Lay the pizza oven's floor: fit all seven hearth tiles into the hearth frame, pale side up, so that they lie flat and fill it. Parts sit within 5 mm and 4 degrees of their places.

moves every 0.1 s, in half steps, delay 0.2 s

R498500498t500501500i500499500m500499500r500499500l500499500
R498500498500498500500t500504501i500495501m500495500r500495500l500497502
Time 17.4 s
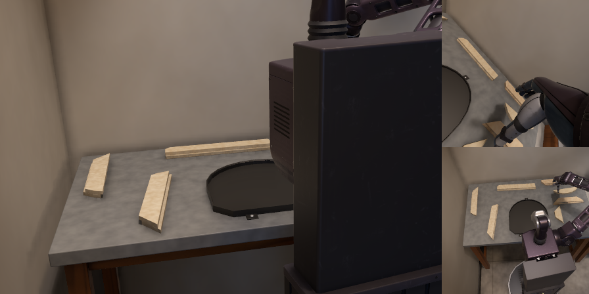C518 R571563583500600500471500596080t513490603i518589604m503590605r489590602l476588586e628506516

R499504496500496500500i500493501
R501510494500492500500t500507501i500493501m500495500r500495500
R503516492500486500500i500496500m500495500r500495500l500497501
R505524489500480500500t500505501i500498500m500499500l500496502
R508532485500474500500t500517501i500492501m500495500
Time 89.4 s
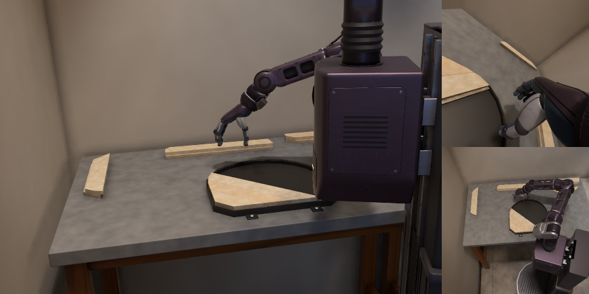C518 R501609588498600499403498523062t513502605i518577605m504576605r490577602l477578591e585544564

R488502548500538500500
R490502548500540500500
R490500550500538502500
R490498550500538502500
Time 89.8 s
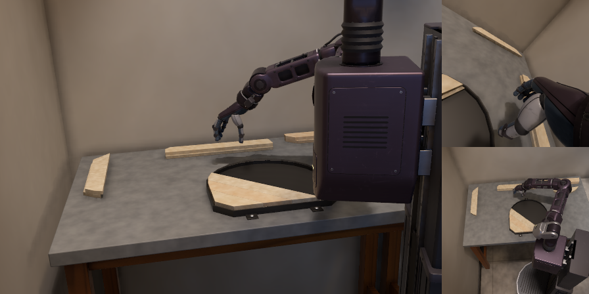C518 R499609598497600499412498548062t513502605i518577605m504576605r490577602l477578591e580546566

R488498550500538500500
R490498548500538500500
R490498548500538500500
R490498550500538502500
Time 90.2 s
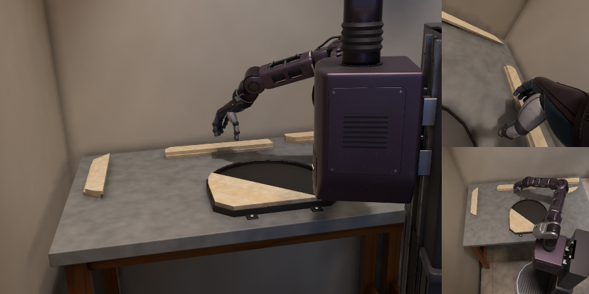C518 R496609610496600499430498571062t513502605i518577605m504576605r490577602l477578591e575549567

R488498550500538502500
R488498548500538500500
R488496548498538500500
R490496548498538500500
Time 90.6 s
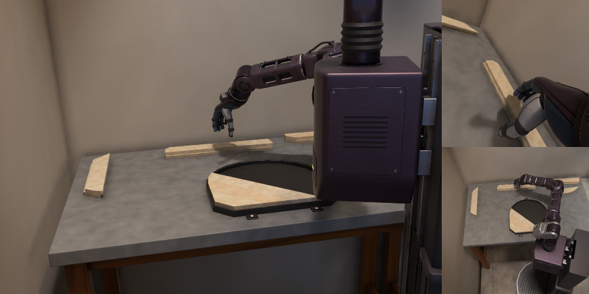C518 R495609619495600500449498586062t513502605i518577605m504576605r490577602l477578591e568553569

R490500546500536500500
R491504543500534500500
R492512535500530500500
R496516529500524500500
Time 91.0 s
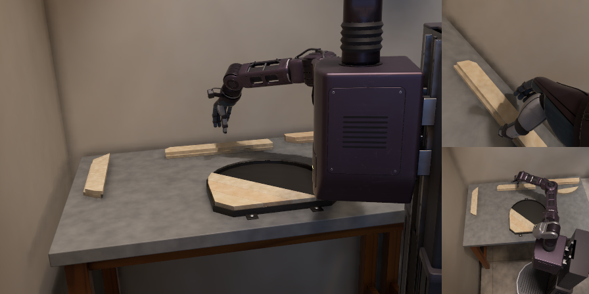C518 R493609629495600499472500596062t513502605i518577605m504576605r490577602l477578591e557558569

R496522519502516500500
R498524512502510500500
R499526504
R500522502
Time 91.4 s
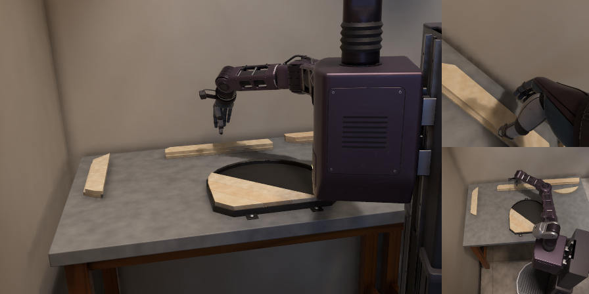C518 R492613635495600499487500599062t513502605i518577605m504576605r490577602l477578591e550561568

R500516498
R500508498
hold
R500500498
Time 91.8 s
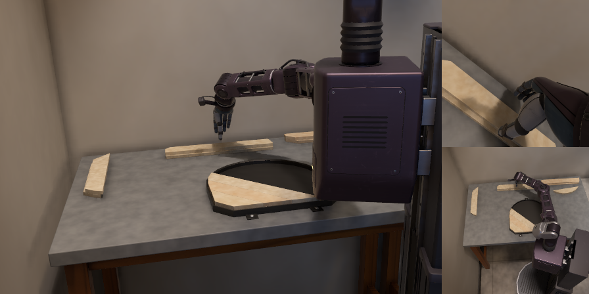C518 R491617636495600500489500599062t513502605i518577605m504576605r490577602l477578591e548563568

hold
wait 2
R499502496e496494501
R499508494
R497514492
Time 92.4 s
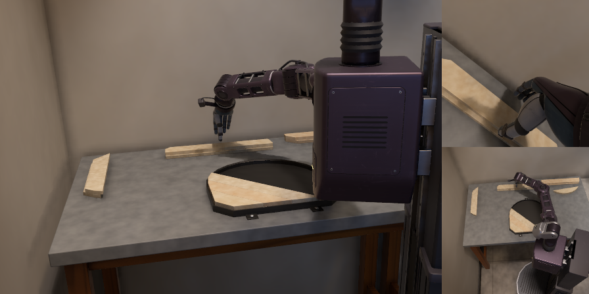C518 R491617636495600500488500599062t513502605i518577605m504576605r490577602l477578591e548562568

R497520490498502500500
R497520492
R497518494500500500500
R499516496
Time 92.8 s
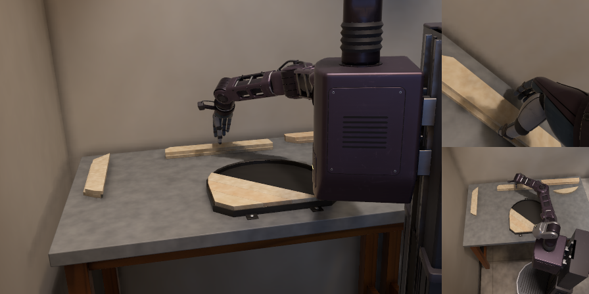C518 R490621634495600499489501599062t513502605i518577605m504576605r490577602l477578591e547563568

R500514498
R500512498
R500510498
R501508496
